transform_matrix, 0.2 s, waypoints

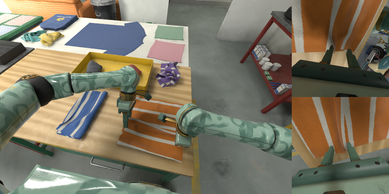R 346 -91 878, 14 -1 -99, 99 -3 14, 40. L 372 142 883, -47 1 -88, -88 0 47, 40. Base. Head 10 52. Camera 127 13 1406, 61 11 -79, 17 -99 0
right matrix: 0.027 0.990 0.139 0.346 1.000 -0.025 -0.011 -0.091 -0.007 0.139 -0.990 0.878; gripper: 0.040
left matrix: -0.005 -0.881 -0.473 0.372 -1.000 0.003 0.005 0.142 -0.003 0.473 -0.881 0.883; gripper: 0.040
base: 0.000 0.000 0.000
head: 0.173 0.907

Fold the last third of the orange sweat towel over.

right matrix: 0.026 0.990 0.139 0.346 1.000 -0.025 -0.011 -0.090 -0.007 0.139 -0.990 0.879
left matrix: -0.005 -0.881 -0.473 0.372 -1.000 0.003 0.006 0.142 -0.004 0.474 -0.881 0.884
